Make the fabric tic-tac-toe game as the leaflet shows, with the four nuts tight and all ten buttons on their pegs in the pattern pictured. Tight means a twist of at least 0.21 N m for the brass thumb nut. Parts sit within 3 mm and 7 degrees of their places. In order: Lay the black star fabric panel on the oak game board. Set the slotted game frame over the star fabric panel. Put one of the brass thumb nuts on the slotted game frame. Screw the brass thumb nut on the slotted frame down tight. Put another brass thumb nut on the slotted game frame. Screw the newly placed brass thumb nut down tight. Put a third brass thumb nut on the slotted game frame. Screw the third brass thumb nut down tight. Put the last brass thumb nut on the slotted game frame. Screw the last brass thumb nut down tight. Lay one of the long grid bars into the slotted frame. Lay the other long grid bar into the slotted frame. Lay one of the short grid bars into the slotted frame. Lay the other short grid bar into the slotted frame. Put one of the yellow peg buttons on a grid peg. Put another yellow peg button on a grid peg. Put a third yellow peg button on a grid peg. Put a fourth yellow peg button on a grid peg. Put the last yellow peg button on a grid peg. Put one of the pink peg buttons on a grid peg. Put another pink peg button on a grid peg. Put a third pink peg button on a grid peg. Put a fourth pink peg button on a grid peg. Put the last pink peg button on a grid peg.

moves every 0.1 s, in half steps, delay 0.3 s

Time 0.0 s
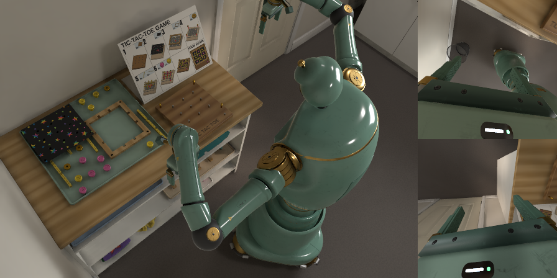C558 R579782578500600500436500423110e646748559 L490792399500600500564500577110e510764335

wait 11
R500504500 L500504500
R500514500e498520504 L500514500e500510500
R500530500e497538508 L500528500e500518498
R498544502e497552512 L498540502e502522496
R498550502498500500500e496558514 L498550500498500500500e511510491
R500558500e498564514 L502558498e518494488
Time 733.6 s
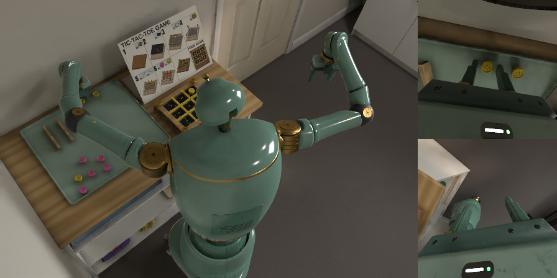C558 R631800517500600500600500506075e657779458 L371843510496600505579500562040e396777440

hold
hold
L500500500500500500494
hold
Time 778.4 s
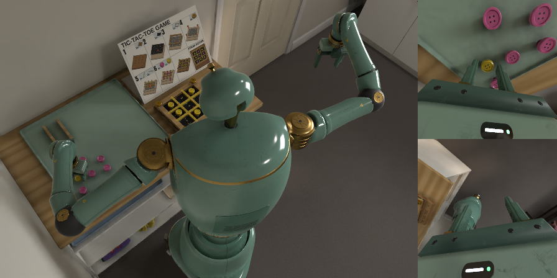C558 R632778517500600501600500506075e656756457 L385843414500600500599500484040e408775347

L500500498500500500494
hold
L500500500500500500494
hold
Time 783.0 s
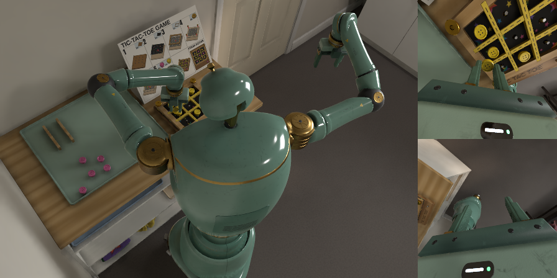C558 R631778517500600501600500506075e656756457 L481827491500600500600500495026e419750456

L582500540502496500500
L567498532
L554498522
L539502515
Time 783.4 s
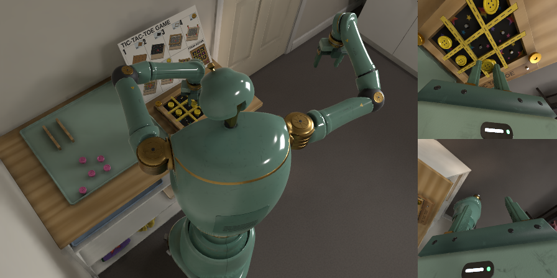C558 R632778517500600501600500506075e656756457 L501827501500600500600500496026e437750467

L525506511500498498500
L513510506
L506514503
L502516502
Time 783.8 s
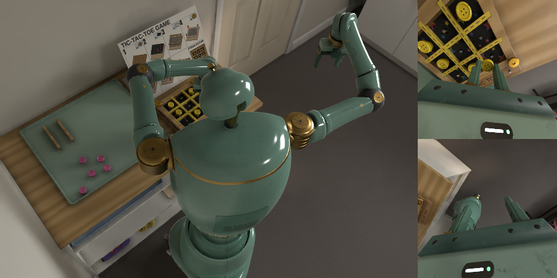C558 R632778517500600501600500506075e655756457 L511827505500600500600500497026e449752471

L502516500
L500516500
L498514500
hold
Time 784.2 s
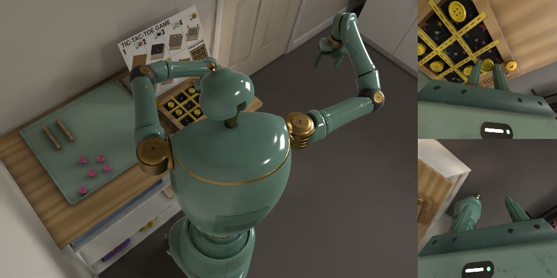C558 R632778517500600501600500506075e656756457 L513830506501600500600499498026e451754472

hold
hold
hold
hold
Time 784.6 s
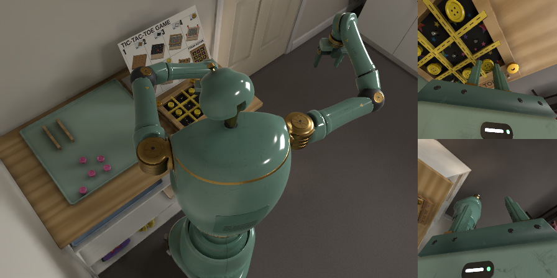C558 R632778517500600501600500506075e656756457 L513833506501600500600499498026e452756472

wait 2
L502500498
hold
L502502500
L504502500
hold
L502500500
L500502500
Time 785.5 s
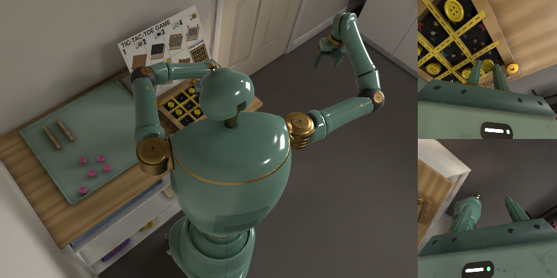C558 R632778517500600501600500506075e656756457 L513833506501600500600499498026e452756472

L500502498
L500504498
hold
L498504498
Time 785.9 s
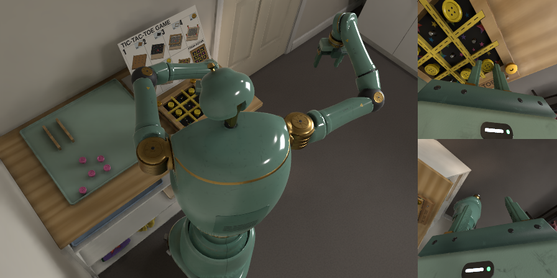C558 R632778517500600501600500506075e656756457 L513834506501600500600499498026e453757472

L498504498
hold
L498502498
L498502498
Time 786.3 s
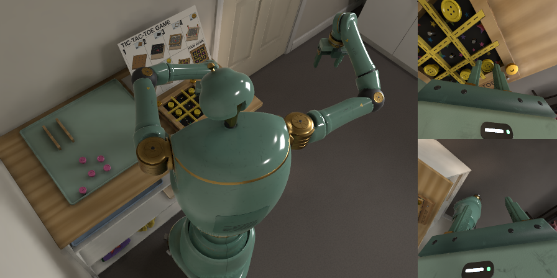C558 R632778517500600501600500506075e655756457 L513834506501600500600499498026e453757472

L498504498
L498504498
L498504498
L498504498
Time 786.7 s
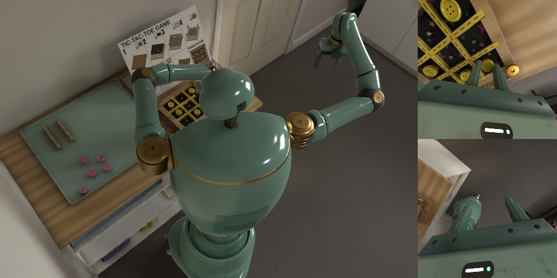C558 R632778517500600501600500506075e656756457 L513835506501600500600499498026e452758472

L500504498
hold
hold
L500500498
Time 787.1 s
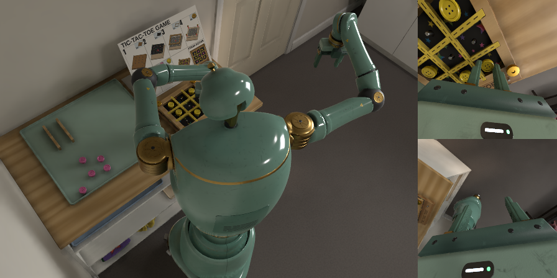C558 R632778517500600501600500506075e656756457 L513836506501600500600499498026e452758472

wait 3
L500500498500500500514
L500500498500500500510
hold
hold
